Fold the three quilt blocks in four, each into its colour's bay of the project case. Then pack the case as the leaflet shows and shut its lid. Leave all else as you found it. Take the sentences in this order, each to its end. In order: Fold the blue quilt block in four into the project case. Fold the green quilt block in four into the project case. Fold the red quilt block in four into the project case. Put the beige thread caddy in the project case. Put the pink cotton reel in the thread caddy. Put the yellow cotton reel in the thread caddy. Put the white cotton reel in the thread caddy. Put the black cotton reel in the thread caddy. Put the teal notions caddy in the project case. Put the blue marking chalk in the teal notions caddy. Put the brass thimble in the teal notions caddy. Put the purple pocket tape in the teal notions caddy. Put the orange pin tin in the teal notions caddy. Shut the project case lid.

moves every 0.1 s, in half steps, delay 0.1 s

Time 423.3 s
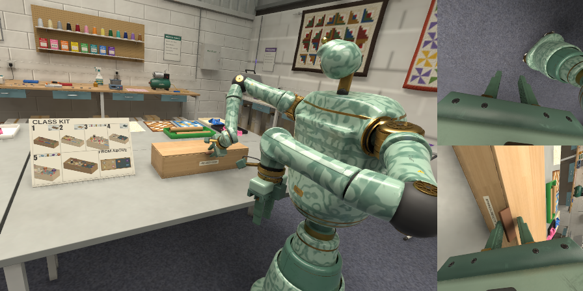C518 R500615559461564566468423556030e530519562 L541599392500600500571500571036e591551339

hold
hold
hold
hold
R509488489500500500511 L500500500500500500540
R517476475500500500531e501486492 L500500500500500500540
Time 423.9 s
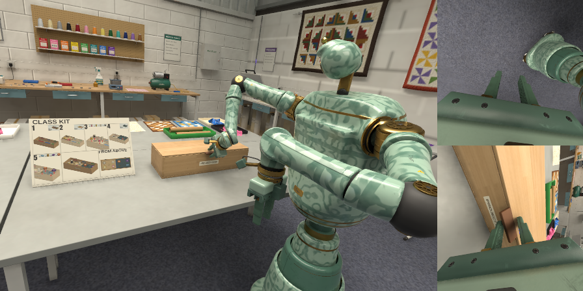C518 R500615559461563567468423555031e529520561 L541599392500600500571500571036e591551339

R522466466497500500500e509488506 L502498499500500500540
R526460464496500498505e513486515 L502498499500500500514
R527460473486504495500 L501496502
R534468485476506490505
R541474495470506490500
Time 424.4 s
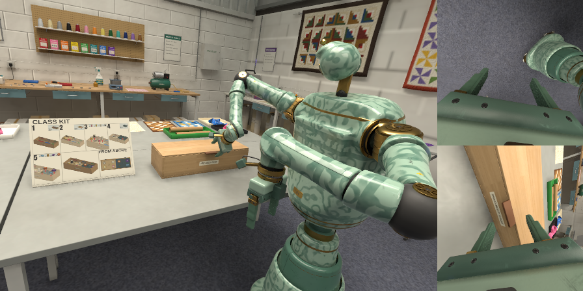C518 R507606551464569562467428561071e533515564 L541599391499600500571500571090e591551339

R547476503470506490505
R551476512472508488500
R552478517472508488505e604550598
R542486514479506491500e592572582
R531492512485504493500e568568552
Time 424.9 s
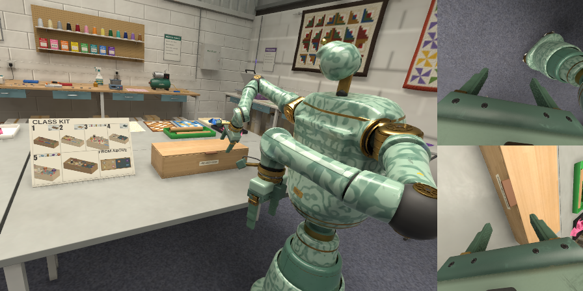C518 R519600553475587542465451580081e555519588 L541599392500600500571500571090e591551339

R521494509489504495500e551544532
R519490509491502494500e539498516
R525492511490504493500e536454506
R535488521483506490505e556414499
R547482527476510488500e582400494
